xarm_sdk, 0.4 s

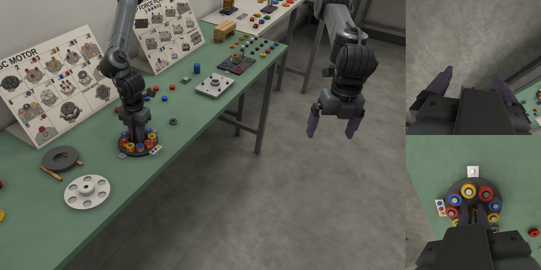R 382 -390 33, 0 0 -100, -39 -92 0, 19. L 570 168 228, 0 0 -100, 0 -100 0, 94. Base. Camera 1244 -185 788, -76 2 -65, 0 100 3
right.set_servo_cartesian([381.5, -389.6, 33.2, -179.9, 0.0, -23.1])
right.set_gripper_position(171)
left.set_servo_cartesian([570.0, 168.3, 228.0, 180.0, 0.0, 0.0])
left.set_gripper_position(850)
base.move(0.0, 0.0, 0.0)

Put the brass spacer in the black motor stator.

right.set_servo_cartesian([381.6, -388.5, 32.2, -179.8, 0.0, -23.1])
right.set_gripper_position(311)
left.set_servo_cartesian([569.6, 168.6, 227.9, 180.0, 0.0, 0.0])
base.move(-0.1, -0.1, 0.0)
